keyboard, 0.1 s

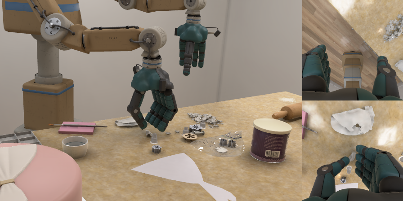R 17 406 1089, 1 100 2, 88 -2 48, 19, tips 0 -24 181, 43 21 184, 14 21 184, -14 21 184, -43 21 184. L 180 301 1503, 0 100 0, -21 0 -98, 156, tips 0 97 180, 43 -93 183, 14 -93 183, -14 -93 183, -43 -93 183. Camera 456, 2 30 95, 100 -6 0

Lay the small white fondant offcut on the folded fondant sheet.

R> f5 q1
